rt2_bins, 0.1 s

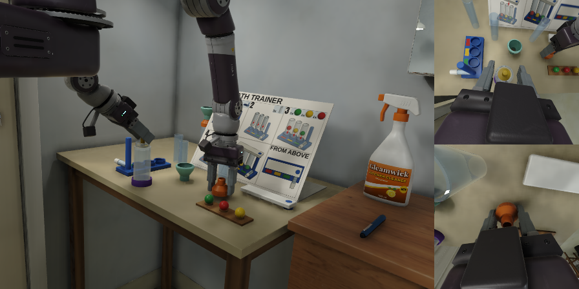R 469 -356 24, 0 0 -100, -18 -98 0, 47. L 469 -124 143, 59 -45 -67, -61 -79 0, 51. Base. Camera -379 -520 344, 95 21 -23, 23 -97 7

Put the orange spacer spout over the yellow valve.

0 128 134 137 128 128 151 156 128 128 127 128 127 128 53 128 128 128
